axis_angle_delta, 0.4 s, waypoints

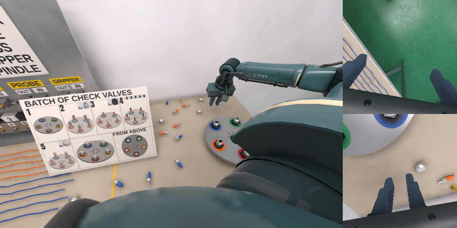R 397 -516 106, 17 -10 -98, 50 86 0, 22. L 237 424 265, 0 0 -100, -42 91 0, 110. Base. Head -34 45. Camera 97 -46 535, 59 -40 -70, -56 -83 0

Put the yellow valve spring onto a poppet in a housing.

right position: 14.1 5.0 -3.3; rotation: -0.38 -0.79 0.49 12.4
left position: 0.0 0.0 0.0
base: 0.0 0.0 0.0
